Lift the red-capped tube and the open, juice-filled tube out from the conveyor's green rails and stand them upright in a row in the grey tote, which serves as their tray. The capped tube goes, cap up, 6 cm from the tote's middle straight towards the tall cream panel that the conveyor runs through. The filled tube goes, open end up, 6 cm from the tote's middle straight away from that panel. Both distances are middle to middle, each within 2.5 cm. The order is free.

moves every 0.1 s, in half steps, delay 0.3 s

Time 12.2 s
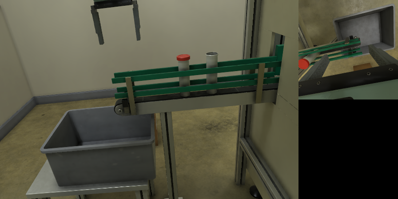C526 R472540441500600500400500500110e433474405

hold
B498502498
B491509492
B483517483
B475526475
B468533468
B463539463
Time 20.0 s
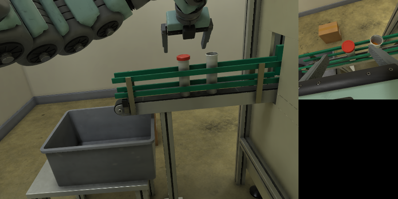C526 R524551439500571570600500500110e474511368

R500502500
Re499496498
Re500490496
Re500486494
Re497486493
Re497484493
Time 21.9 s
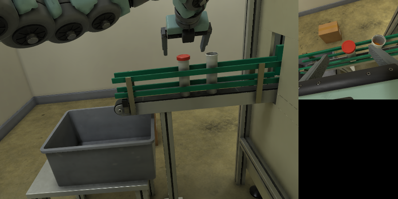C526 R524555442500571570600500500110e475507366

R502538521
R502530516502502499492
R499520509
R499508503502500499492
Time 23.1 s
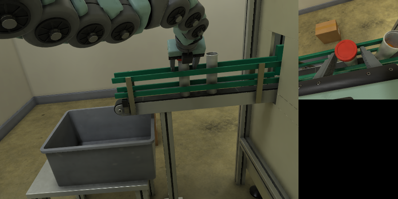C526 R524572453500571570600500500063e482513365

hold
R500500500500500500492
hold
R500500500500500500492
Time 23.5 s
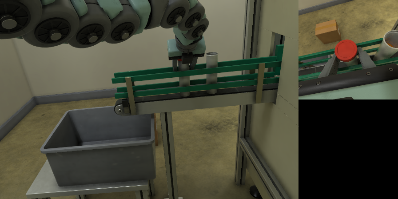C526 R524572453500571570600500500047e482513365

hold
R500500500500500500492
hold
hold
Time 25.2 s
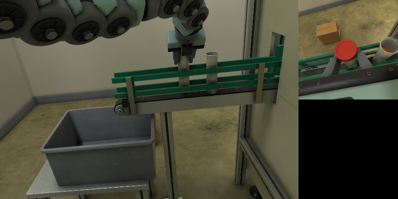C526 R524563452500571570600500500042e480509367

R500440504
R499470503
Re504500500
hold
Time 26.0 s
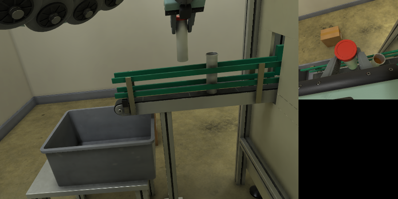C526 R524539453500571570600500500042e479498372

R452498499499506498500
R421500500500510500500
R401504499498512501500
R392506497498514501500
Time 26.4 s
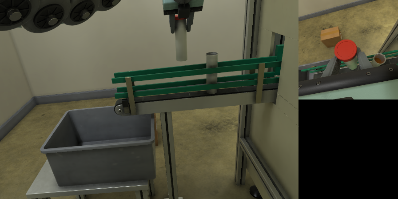C526 R522538452501571571600500499042e477498372

R387506496498514501500
R385506495497514499500e366506496
R386504494497514499500e372508485
R386506494498514501500e383518474
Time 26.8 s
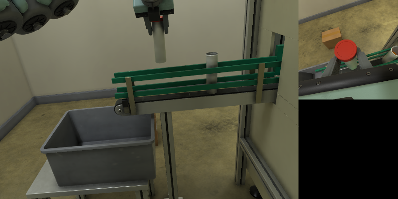C526 R501538452507571571599500490042e452499376

R387504496498514501500e387516468
R387502496499514498500e388508466
R385504497500514500500
R391518495500514500500
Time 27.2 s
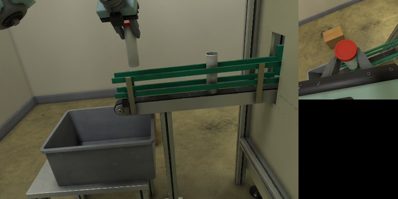C526 R478538450514571569598500480042e426501373

R395536495500514500500e416522449
R412560495499512498500e442546445
R434584495499508498500
R463598497
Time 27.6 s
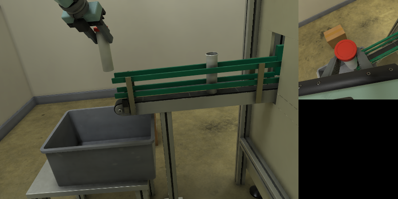C526 R455540449520571567596500471042e403501364

R478608498
R494612496503500501500
R499610498
R501614497e515542494
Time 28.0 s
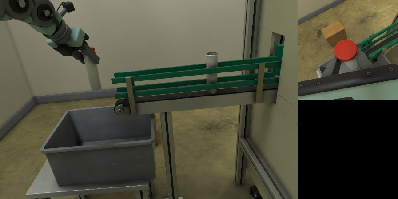C526 R443558449525572565594499466042e394510355

R501614497e515534505
R499612498e517532511
R500612496e523534515
R502608499e532540516
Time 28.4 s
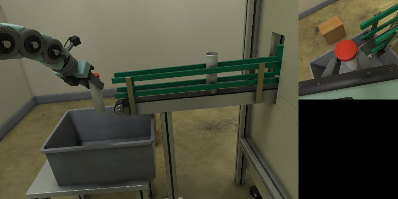C526 R443585449525571566594499465042e397522353

R502604499e538548511
R501584497e538544505
R504560494
R510544498499500503500
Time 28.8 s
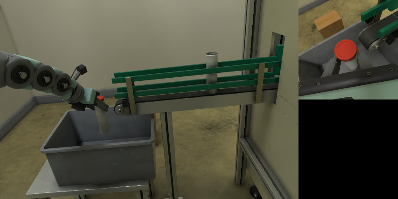C526 R442605449525571566594499465042e401527355

R511540500
R511540500
R512536504
R520534503
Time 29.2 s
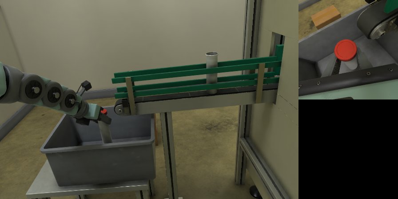C526 R443618448525571566594499465042e407534356

R531534503
R537534503
R540530504
R546530502
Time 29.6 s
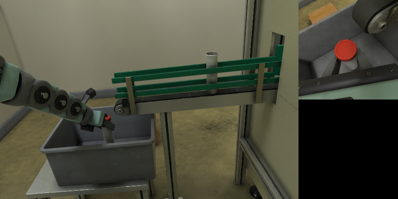C526 R446625448525572565594499465042e411534361

R544530498
R536528499
R523530493
R512528498
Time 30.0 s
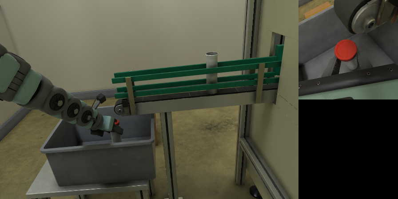C526 R454631448525572565594499465042e420537365

R507516502
hold
hold
hold
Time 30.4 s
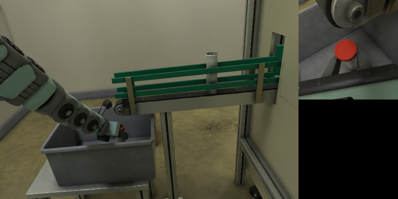C526 R457636448525572565594500465042e427540366

hold
hold
hold
R503502497
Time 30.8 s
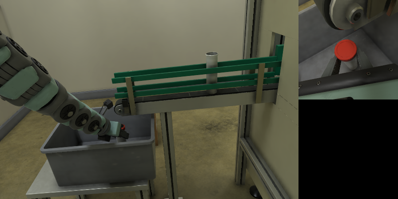C526 R457636448524572565594500465042e429541366

hold
hold
R503502497500500500500
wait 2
R501504497499500498521
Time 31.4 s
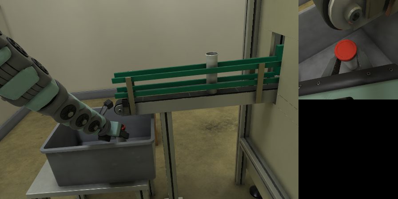C526 R457636448524572566594500465042e429541366

hold
R501502497
hold
hold
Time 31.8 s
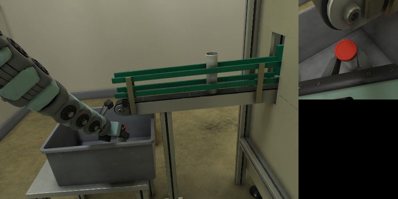C526 R458636448524571566594500465042e429541365

hold
hold
hold
R498504494498500501512
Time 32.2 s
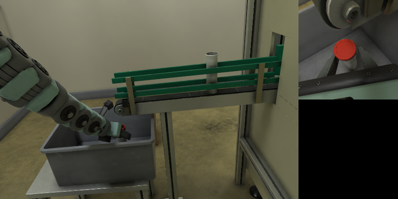C526 R458637448524571566594500465063e429541365

R496504484
R495496482
R496486489
R493490488498500501500
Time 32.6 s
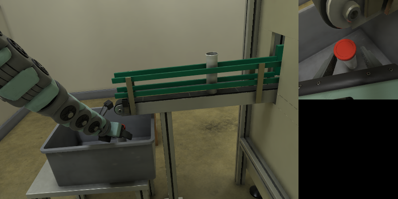C526 R458637448524572565594500465072e429541365

R492494484
R498484490499502498500
R494494483497502499500
R492512469494502500500
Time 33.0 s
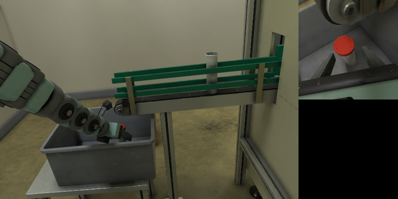C526 R456635445523572565594500466075e427541362

R502514461
R504494483501502497500
R501468515509500496500
R496464523
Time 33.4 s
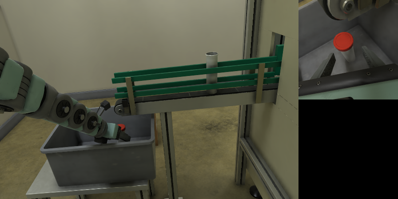C526 R456635441524574563594499465075e424541358

R499474509
R496492489
R496492489
R495490493502500499500
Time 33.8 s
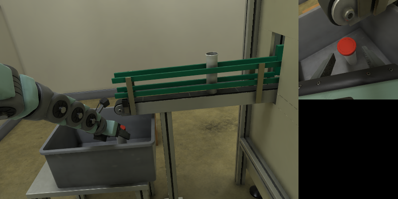C526 R456630443524572565594500466075e422542355

R497488493
R501490491
R499492492
R498492494
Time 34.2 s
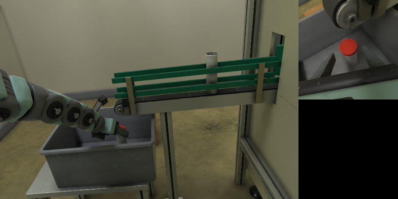C526 R455628442524572565594500466075e419543352

R500492494
R500490494
R498490494
R498492494e487492499
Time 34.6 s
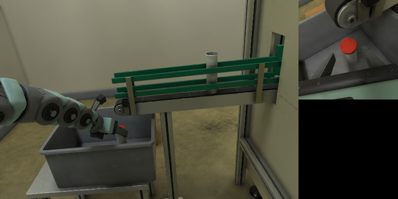C526 R454627440524571566594500466075e417543349

R498492494
R496484491
R492452479e456474487
R489418472e436452484
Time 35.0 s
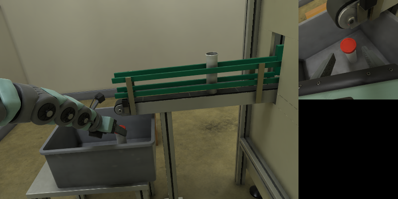C526 R454625439524571566594500466075e415543348

R492396479
R505392490
R516390498500500500500e472434511
R523392498e488444507
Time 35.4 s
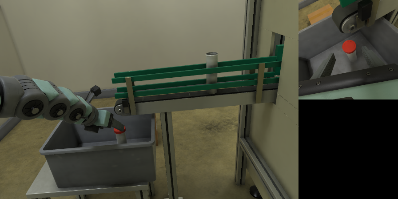C526 R452612434523571566594500466075e404534344

R533396496497498499500e506460504
R541398501497496499500e522474507
R555402503497496499500e535478519
R566406505500494500500e547474533
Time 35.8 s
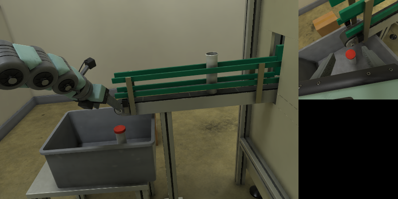C526 R454591433523571566594500467075e400524345

R576418507498492501500e559472548
R588428507498492501500
R595438508498490501500
R601448506498490501500
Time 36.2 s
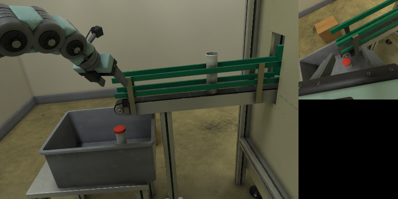C526 R465571433521572566595500470075e407519349

R606456508498490501500
R608466508498488501500
R612474506498488501500
R612480506498488501500
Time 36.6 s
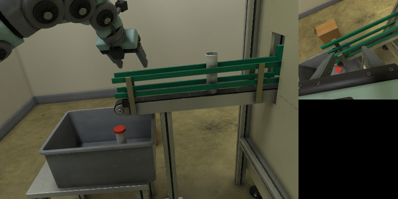C526 R484557434517573567597500476075e424515359

R614484506498488501500
R614490506496488501500
R615494505498488501500
R614496506500488500500
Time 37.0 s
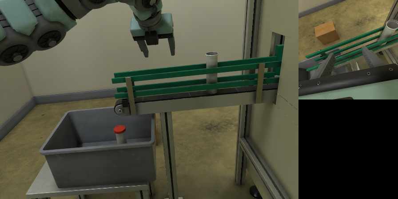C526 R506552437511573567599499484075e449512366

R609498505500490500500
R600496504498490501500
R582498501500492500500
R561498498500496500500
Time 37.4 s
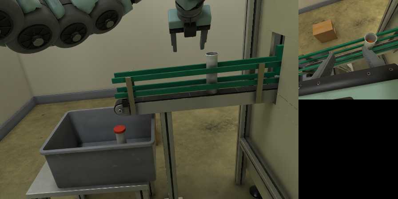C526 R530551439505575566600499493075e478507366

R533500498
R515498499
hold
hold
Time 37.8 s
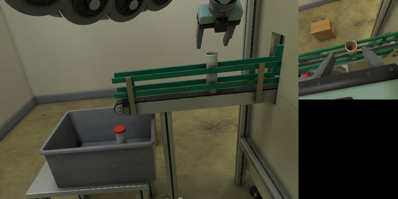C526 R547551440500576565600500499075e502500360

hold
hold
R500500500500498500500e504506500
Re503510501
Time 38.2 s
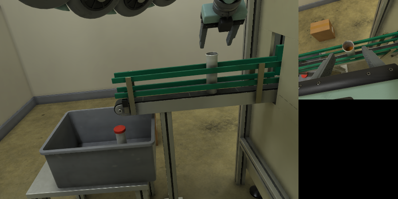C526 R549550440501576565600500499075e503499359

hold
R501500502e501506502
hold
hold
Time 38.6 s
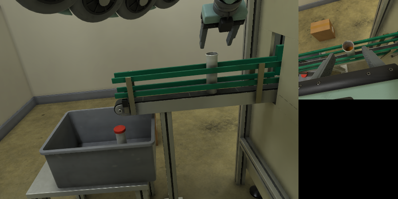C526 R549551440500576565600500500075e504500359

hold
hold
R500518511501502502500
R500538522
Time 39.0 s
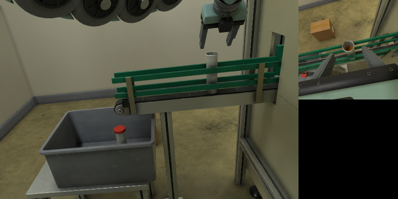C526 R549551440500576565600500500075e504501360

R498558535
R499568541
R499564537e528496511
R500552528501500497492e524494512
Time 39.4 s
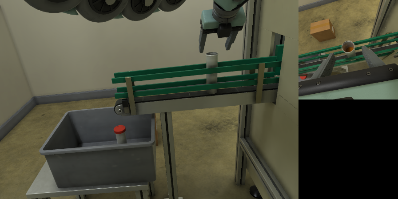C526 R549556443500575566600501499075e505501360

R500540522e522490513
R502534516e517492515
R499522509500500500492
R500508504498502501492
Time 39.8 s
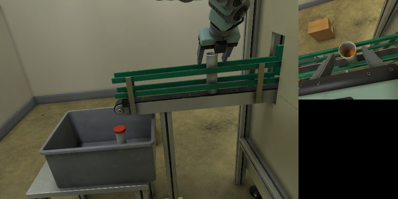C526 R548569451500575566600501500075e512500362

R499502498498500501492
R502500499500500500492
R500500500500500500492
R500500500500500500492
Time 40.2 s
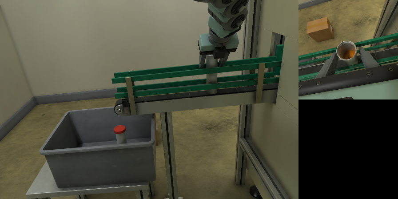C526 R549572452500575566600501499055e514498364

R500500500500500500492
R498500501500500500492
hold
R498500501500500500492
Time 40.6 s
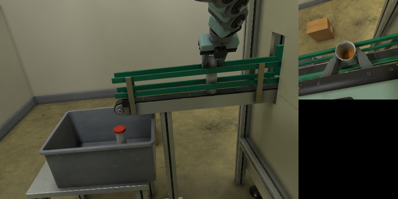C526 R549572452500575566600501499043e514498364

hold
hold
hold
R500500500
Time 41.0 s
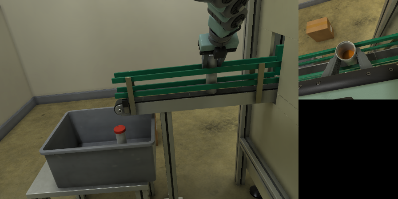C526 R549572452500575566600500499042e514498364

R498500501
hold
hold
hold
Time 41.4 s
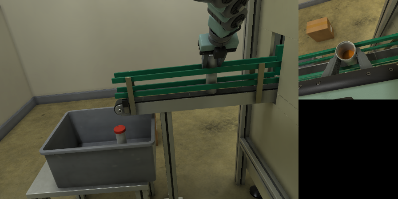C526 R549572452500575566600500499042e514498364

R500476500
R500450500
R503422501
R503402501e495460491
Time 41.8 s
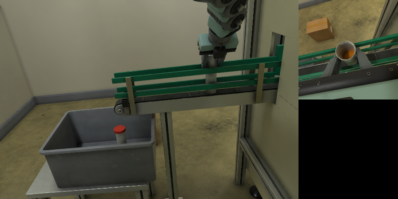C526 R548571452500575566600500499042e514498364

R501392502e494456496
R500396500e496458500
R501416502e499466503
R501442502e501474502
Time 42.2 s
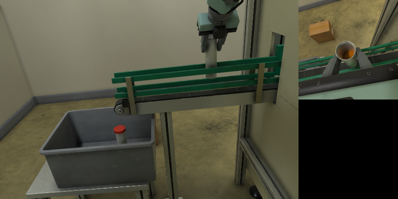C526 R548552452501576565600500499042e512490362

R503468501
hold
hold
R498500501
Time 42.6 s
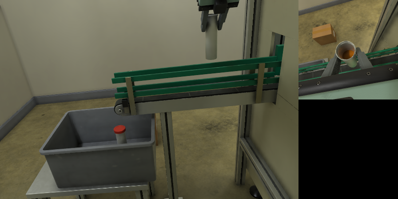C526 R549539452501575566600500499042e511485362

hold
R487500501
R467498502
R448498503e428540530
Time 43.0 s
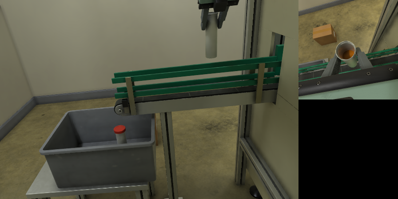C526 R548538452500575566600500499042e511485362

R444498500
R439502498
R433500498
R416500500499502498500
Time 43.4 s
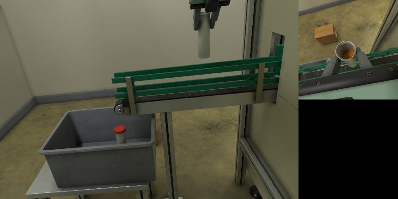C526 R541538452500575566600500500042e503489365

R397502499
R388504498498502501500
R392504497
R396502497498502501500e391516516
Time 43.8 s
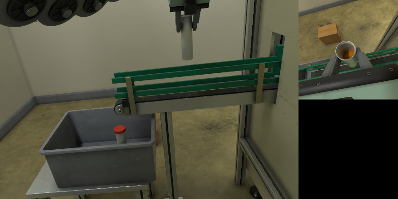C526 R525538451501575567600500499042e482495372

R398500496497502499500e400526508
R395498500e397520501
R393500501
R390502499500502500500
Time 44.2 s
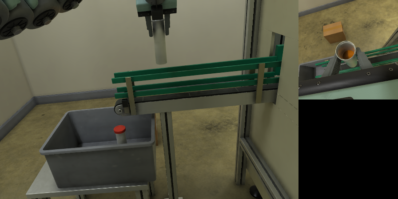C526 R502538450501575566600501497042e456497378

R390500499
R390498499
R389500500
R390506497499502498500e408514467
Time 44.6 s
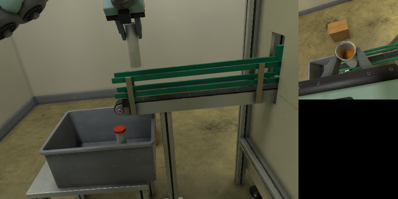C526 R479539449502575566600501496042e434500376

R388514498e411520457
R392526499500502500500
R400538498e431526449
R411556498e451544446
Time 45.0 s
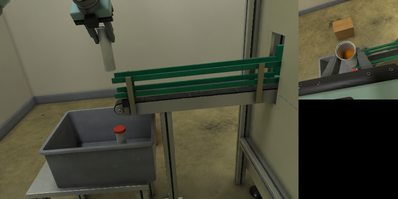C526 R456540448503576565600500495042e414501371

R425574495e460544447
R438588496e469538452
R454596496e481538462
R473604497e497546469
